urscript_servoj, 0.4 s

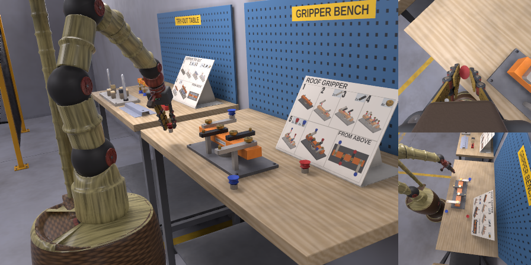R joints -45 -13 33 107 1 28 -1, 412 383 93, 29 30 -91, 71 -71 0, 25. Torso joints 80. Base. Camera -117 -1114 521, 39 88 -29, 90 -43 -8
servoj([-0.7839, -0.2197, 0.5725, 1.8677, 0.0106, 0.4892, -0.0095])
rq_move(207)
set_torso([0.080])
set_base([0.000, 0.000, 0.0000])

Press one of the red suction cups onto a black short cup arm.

servoj([-0.7638, -0.2342, 0.5577, 1.8670, 0.0057, 0.5199, 0.0003])
rq_move(217)
set_base([0.000, 0.000, -0.0001])
